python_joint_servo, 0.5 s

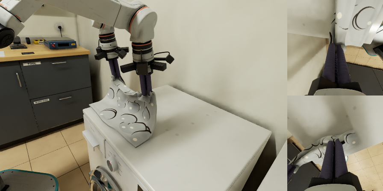R joints 121 -13 33 49 1 -74 -6, 753 108 159, 15 15 -98, 86 -51 5, 9. L joints 147 33 28 110 -43 -71 37, 597 263 158, 16 14 -98, -47 -86 -20, 9. Torso joints 693. Camera 777 -424 406, -6 90 -44, 99 10 6
right.servo_j([2.115, -0.234, 0.570, 0.854, 0.020, -1.292, -0.097])
right.gripper.move(0.009)
left.servo_j([2.574, 0.584, 0.497, 1.914, -0.758, -1.246, 0.649])
left.gripper.move(0.009)
torso.move(0.693)

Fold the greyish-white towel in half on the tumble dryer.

right.servo_j([2.111, -0.235, 0.570, 0.848, 0.020, -1.294, -0.098])
right.gripper.move(0.004)
left.servo_j([2.572, 0.582, 0.497, 1.911, -0.757, -1.246, 0.648])
left.gripper.move(0.004)
